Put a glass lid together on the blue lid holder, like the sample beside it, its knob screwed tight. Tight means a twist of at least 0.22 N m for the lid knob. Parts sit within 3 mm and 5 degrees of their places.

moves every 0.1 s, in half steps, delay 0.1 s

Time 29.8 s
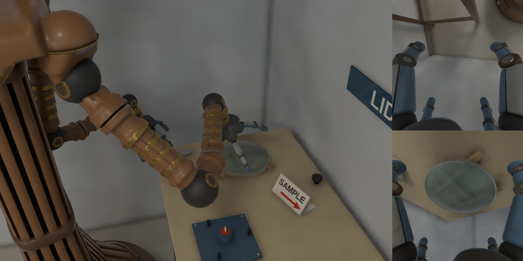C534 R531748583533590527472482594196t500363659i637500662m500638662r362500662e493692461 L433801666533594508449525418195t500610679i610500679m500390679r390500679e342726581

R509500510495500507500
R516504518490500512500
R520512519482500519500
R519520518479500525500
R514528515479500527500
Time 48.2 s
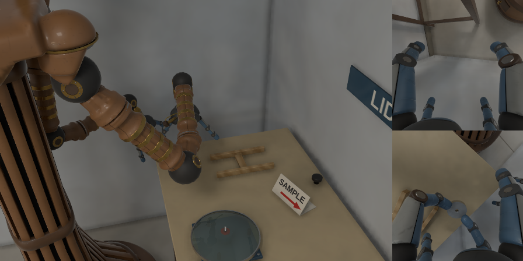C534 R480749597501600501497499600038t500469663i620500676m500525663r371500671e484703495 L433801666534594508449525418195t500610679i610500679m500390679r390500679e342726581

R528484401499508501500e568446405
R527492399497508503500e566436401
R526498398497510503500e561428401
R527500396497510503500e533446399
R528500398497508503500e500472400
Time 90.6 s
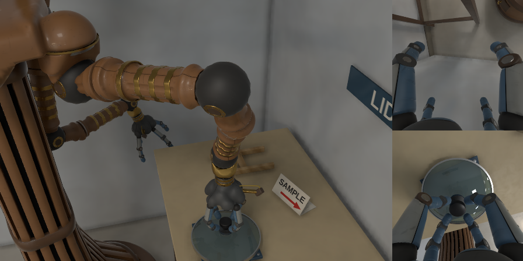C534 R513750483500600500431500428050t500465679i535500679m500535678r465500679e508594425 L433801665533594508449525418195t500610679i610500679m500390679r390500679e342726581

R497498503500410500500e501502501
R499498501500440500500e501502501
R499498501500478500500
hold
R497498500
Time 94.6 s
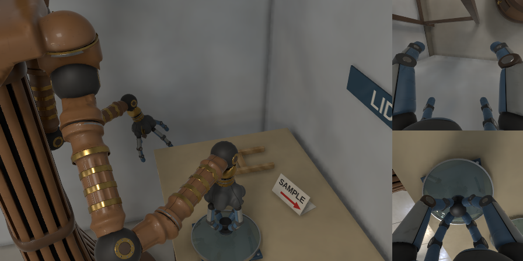C534 R513751483500600500557500418035t500474679i528500679m500528678r474501678e445687404 L433801665533594508449525418195t500610679i610500679m500390679r390500679e342726581

R497498503501592499500e500500500
R499498501500564500500e500500500
R499498501500526500500
hold
hold
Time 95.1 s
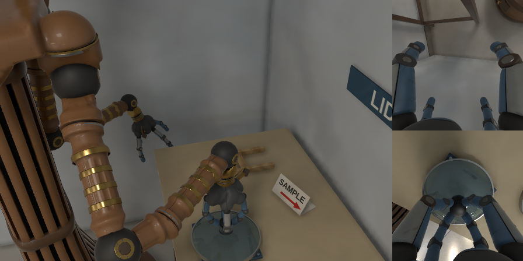C534 R513751483500600500503500400035t500473679i528499679m501528678r474501678e445687405 L433801665533594508449525418195t500610679i610500679m500390679r390500679e342726581

R499498501500496500500t500507497i490500496m500491496r509498496e510486491
R499498501500494500500t500502499i498500499m500498499r502500499e518478487
R497498503500486500500t500499500i501500500m500501500r499500500e518478487
R496498501500472500500t500498500i502499500m501501500r499500500
R497500500500444500500t500498500i502499500m501501500r498500500
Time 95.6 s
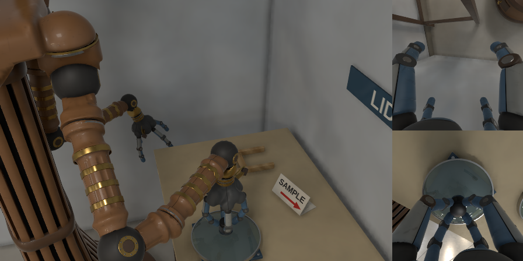C534 R513750483500600500516500401039t500472679i530500679m500530679r472501679e448682401 L433801665533594508449525418195t500610679i610500679m500390679r390500679e342726581

R497500500500418500500t500497500i502499500m501502500r498500500e541436471
R499498501501402499500t500494500i506500500m501506500r494500500
R497498500501394499500i504500500m500507500
R497496500500392500500m500504500e555418480
R497496500500392500500m499500500
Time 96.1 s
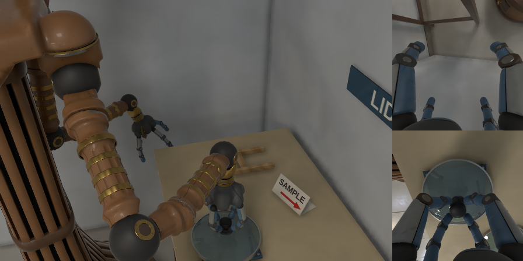C534 R513751483501600499589499454051t500466679i535500679m501536679r466501679e462662394 L433801665533594508449525418195t500610679i610500679m500390679r390500679e342726581

R497498500501392501500
R497498500501394501500e552422498
R499496499500394500500
R497496500500392500500
R497496500500394500500
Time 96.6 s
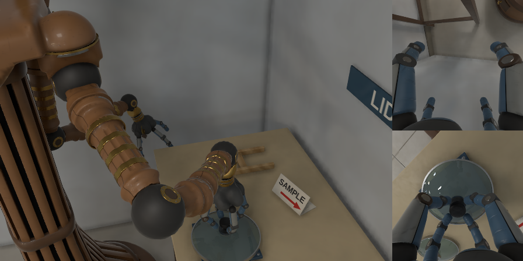C534 R513751483500600500584500554050t500465679i535499679m500535679r466501679e476640394 L433801665533594508449525418195t500610679i610500679m500390679r390500679e342726581

R499498501500398500500e547430516
R499498501500398500500
R497498500500398500500
R497496500500398500500
R497496500500398500500
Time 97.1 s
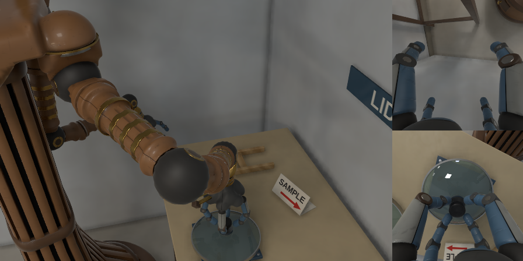C534 R513751483501600500500500600050t500465679i535499679m500535679r466501679e488622400 L433801665533594508449525418195t500610679i610500679m500390679r390500679e342726581

R497498500500396500500e545436537
R497498500500394500500
R497496500499394501500
R497496500499394501500
R500498500500392500500
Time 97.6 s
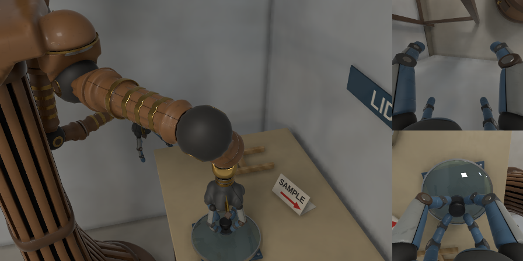C534 R513751483500600500415500552050t500465679i535499679m500535679r466501679e500605412 L433801665533594508449525418195t500610679i610500679m500390679r390500679e342725581

R499498499500392500500e540442561
R497496500500398500500
R497496500500404500500e526462549
R497496500500406500500e513484526
R497498500500406500500e504498507
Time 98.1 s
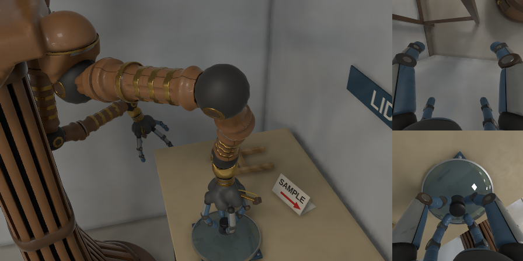C534 R513751483500600500409500458050t500465679i535499679m500535679r466501679e508594425 L433801666533594508449525418195t500610679i610500679m500390679r390500679e342726581

R497498500500406500500e501502501
R497498500500408500500e501502501
R499498501501410499500e501500501
R499498501501440499500e500500500
R497498500499478499500
